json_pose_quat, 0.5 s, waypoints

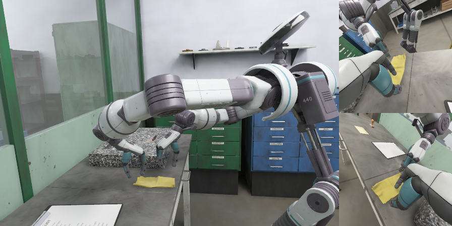R 395 473 923, -6 1 -100, 21 98 0, 22, tips 22 28 153, 22 87 155, 9 54 93. L 426 638 918, -6 1 -100, 18 98 0, 22, tips 22 -29 153, 23 -87 155, 9 -54 93. Camera -532 1104 1401, 80 -56 -19, -58 -81 -4
{"right": {"position": [0.395, 0.473, 0.923], "rotation": [0.029, -0.104, -0.994, -0.003], "gripper": 0.022, "thumb": [0.022, 0.028, 0.153], "index": [0.022, 0.087, 0.155], "middle": [0.009, 0.054, 0.093]}, "left": {"position": [0.426, 0.638, 0.918], "rotation": [0.032, -0.092, -0.995, -0.004], "gripper": 0.022, "thumb": [0.022, -0.029, 0.153], "index": [0.023, -0.087, 0.155], "middle": [0.009, -0.054, 0.093]}}

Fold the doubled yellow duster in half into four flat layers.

{"right": {"position": [0.438, 0.489, 0.922], "rotation": [0.079, -0.319, -0.944, -0.025]}, "left": {"position": [0.392, 0.604, 0.919], "rotation": [0.027, -0.319, -0.947, -0.010], "index": [0.023, -0.088, 0.155]}}
